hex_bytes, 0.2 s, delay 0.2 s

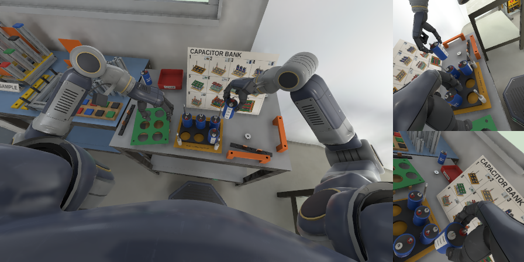R 141 411 345, -12 99 -7, -48 1 88, 43, tips 15 17 124, 24 75 125, 6 74 125, -10 43 56, -22 42 51. L -142 406 275, 1 99 -12, -99 0 -13, 57, tips 15 -10 124, 24 -83 125, 6 -83 125, -10 -40 66, -21 -39 60. Base. Head 8 62. Camera 622, 0 88 47, 100 0 0

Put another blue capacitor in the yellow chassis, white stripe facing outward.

A308518D782A7FB70DB668008008008008008008008008008008008008008008007FF804801800800800664800800800800800800800800800800800800800800800800800800800800
